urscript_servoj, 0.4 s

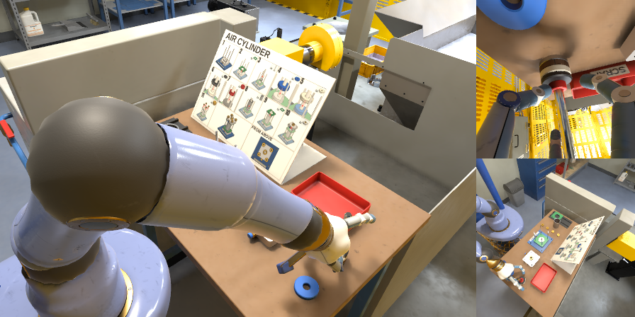R joints 94 34 58 129 58 -1 -147, 472 -262 62, 65 -7 -76, 59 66 45, 79, tips 0 -15 146, 39 23 147, -71 41 147. Torso joints 498. Base. Camera 1 -407 646, 57 52 -64, 69 -72 3
servoj([1.6321, 0.5877, 1.0036, 2.2447, 1.0042, -0.0224, -2.5718])
rq_move(114)
set_thumb([0.000, -0.015, 0.146])
set_index([0.039, 0.023, 0.147])
set_middle([-0.071, 0.041, 0.147])
set_torso([0.498])
set_base([0.000, 0.000, 0.0000])

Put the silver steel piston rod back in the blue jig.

servoj([1.5824, 0.5752, 0.9416, 2.2095, 1.0047, 0.0148, -2.5639])
